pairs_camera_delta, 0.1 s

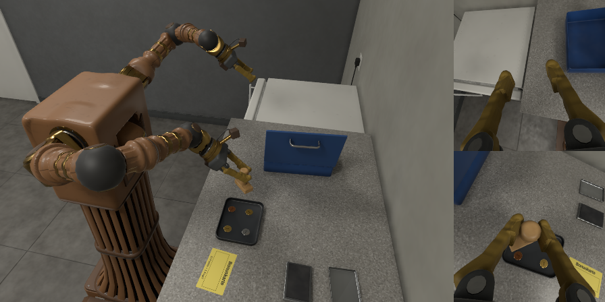R 56 68 953, 76 54 37, -6 62 -78, 20. L 89 -302 1243, 75 46 47, 10 63 -77, 50. Camera 814, -1 -78 -63

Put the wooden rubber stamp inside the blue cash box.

R: position x=+1 y=-47 z=+56 rotation rx=-0.1 ry=-3.5 rz=-2.8 grip=-20 | L: position x=+0 y=+0 z=+0 rotation rx=+0.0 ry=+0.0 rz=+0.1
